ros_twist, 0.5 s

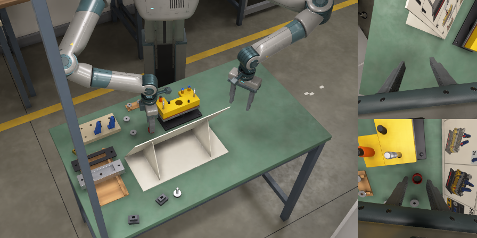R 463 -101 46, 0 0 -100, 99 14 0, 50. L 490 285 187, 0 0 -100, -61 -79 0, 68. Base. Camera 1651 -117 1506, -64 8 -77, 10 100 2

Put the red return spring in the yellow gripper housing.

right_twist: {linear: {x: -0.002, y: 0.004, z: -0.033}, angular: {x: 0.00, y: 0.00, z: 0.00}}
right_gripper: {position: 0.050}
left_twist: {linear: {x: 0.000, y: 0.000, z: 0.000}, angular: {x: 0.00, y: 0.00, z: 0.00}}
left_gripper: {position: 0.068}
cmd_vel: {linear: {x: 0.000, y: 0.000}, angular: {z: 0.000}}
